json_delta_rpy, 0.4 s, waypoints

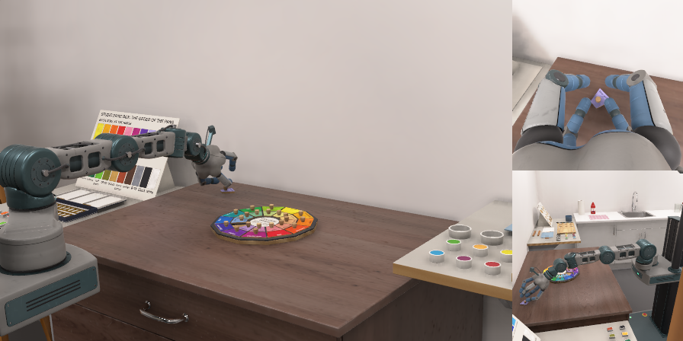R 927 185 914, 81 17 -56, -24 -77 -59, 44, tips 0 -31 157, 31 0 157, 0 31 157, -31 0 157. Base. Camera -853 -1314 1508, 77 59 -25, 60 -80 -5

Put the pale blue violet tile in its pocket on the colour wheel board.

{"arm": {"position": {"x": 6.7, "y": 0.4, "z": -11.8}, "rotation": {"roll": -0.1, "pitch": 0.0, "yaw": 0.1}, "grip": 0.23, "thumb": {"thumb_x": 0.0, "thumb_y": 3.5, "thumb_z": -1.5}, "index": {"index_x": -5.5, "index_y": 0.0, "index_z": -2.0}, "middle": {"middle_x": 0.0, "middle_y": -5.5, "middle_z": -2.0}, "ring": {"ring_x": 5.5, "ring_y": 0.0, "ring_z": -2.0}}, "base": {"forward": 0.1, "left": 0.0, "turn_left": 0.0}}
